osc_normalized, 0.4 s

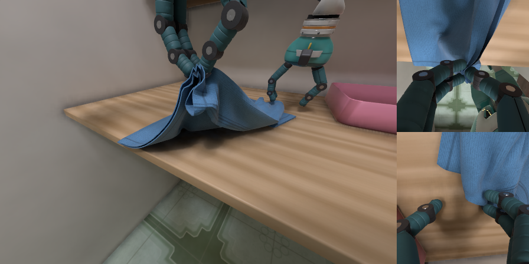R 562 -285 837, 16 -4 -99, 58 81 6, 59, tips 0 -38 146, 12 38 146, -12 37 147. L 374 -12 938, 0 0 -100, -58 -81 0, 0, tips 0 11 145, 12 -3 146, -12 -3 146. Base. Head -3 30. Camera 188 -5 947, 86 -4 -50, -5 -100 0

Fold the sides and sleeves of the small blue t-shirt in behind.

[-0.062, 0.050, 0.073, 0.000, 0.000, 0.000, 0.05, 0.000, 0.000, 0.000, 0.000, 0.000, 0.000, 0.000, 0.000, 0.000, 0.000, 0.000, 0.000, 0.000, 0.000, 0.000, 1.00, 0.000, 0.000, 0.000, 0.000, 0.000, 0.000, 0.000, 0.000, 0.000, 0.000, 0.000, 0.000, 0.000, 0.000]
